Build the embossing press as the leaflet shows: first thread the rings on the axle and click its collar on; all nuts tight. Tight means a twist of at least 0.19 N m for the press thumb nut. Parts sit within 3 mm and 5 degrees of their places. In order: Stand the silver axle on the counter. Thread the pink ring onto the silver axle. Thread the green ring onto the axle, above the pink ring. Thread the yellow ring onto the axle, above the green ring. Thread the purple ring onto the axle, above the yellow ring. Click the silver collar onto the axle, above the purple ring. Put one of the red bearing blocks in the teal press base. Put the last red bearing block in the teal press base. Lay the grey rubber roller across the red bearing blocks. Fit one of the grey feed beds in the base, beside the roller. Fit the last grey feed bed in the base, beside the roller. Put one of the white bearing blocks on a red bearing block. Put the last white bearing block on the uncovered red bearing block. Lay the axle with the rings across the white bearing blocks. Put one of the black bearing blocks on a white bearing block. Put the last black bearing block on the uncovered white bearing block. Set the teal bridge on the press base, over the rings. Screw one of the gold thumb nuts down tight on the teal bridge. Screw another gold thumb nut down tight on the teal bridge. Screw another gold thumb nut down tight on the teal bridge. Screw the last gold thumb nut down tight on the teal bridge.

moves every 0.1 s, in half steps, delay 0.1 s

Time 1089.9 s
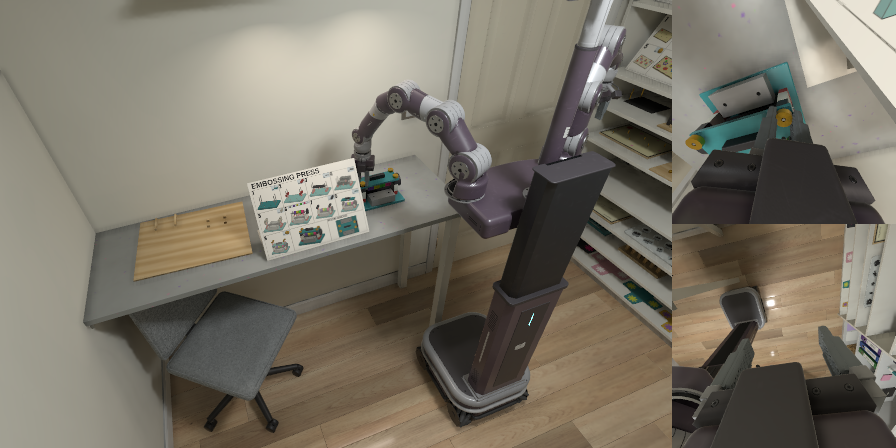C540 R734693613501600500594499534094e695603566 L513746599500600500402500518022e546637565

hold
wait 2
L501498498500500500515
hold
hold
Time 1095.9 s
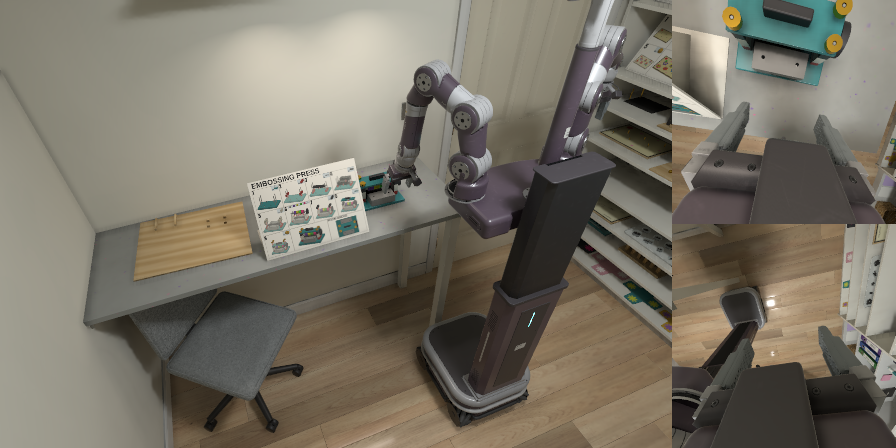C540 R734693613500600500594500534094e695603566 L545738578488594532594500534094e563616548

hold
hold
hold
hold
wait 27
done
